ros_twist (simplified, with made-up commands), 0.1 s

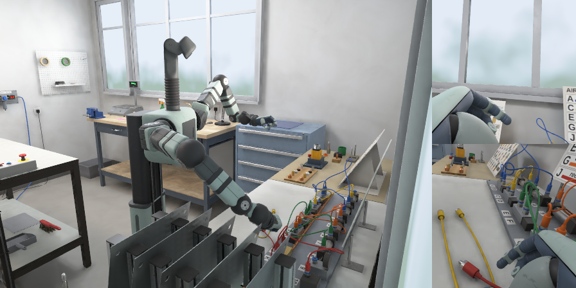R 517 -187 41, -38 48 -79, 78 63 1, 17, tips 12 19 104, 13 60 106, 5 37 62, -8 34 56. L 447 382 319, 55 -72 -41, -81 -37 -45, 16, tips 13 -19 104, 13 -59 105, 6 -37 62, -8 -34 55. Base. Camera 670 -1214 632, -31 92 -25, 95 32 -1

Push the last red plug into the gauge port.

right_twist: {linear: {x: -0.004, y: 0.016, z: -0.004}, angular: {x: 0.01, y: 0.00, z: -0.10}}
right_gripper: {position: 0.016}
right_thumb: {thumb_x: 0.005, thumb_y: 0.015, thumb_z: 0.000}
right_index: {index_x: 0.000, index_y: -0.016, index_z: 0.000}
right_middle: {middle_x: 0.000, middle_y: 0.000, middle_z: 0.000}
right_ring: {ring_x: 0.000, ring_y: 0.000, ring_z: 0.000}
left_twist: {linear: {x: 0.000, y: 0.000, z: 0.000}, angular: {x: 0.00, y: 0.00, z: 0.00}}
left_gripper: {position: 0.017}
left_thumb: {thumb_x: 0.000, thumb_y: 0.000, thumb_z: 0.000}
left_index: {index_x: 0.000, index_y: 0.000, index_z: 0.000}
left_middle: {middle_x: 0.000, middle_y: 0.000, middle_z: 0.000}
left_ring: {ring_x: 0.000, ring_y: 0.000, ring_z: 0.000}
cmd_vel: {linear: {x: 0.000, y: 0.000}, angular: {z: 0.00}}
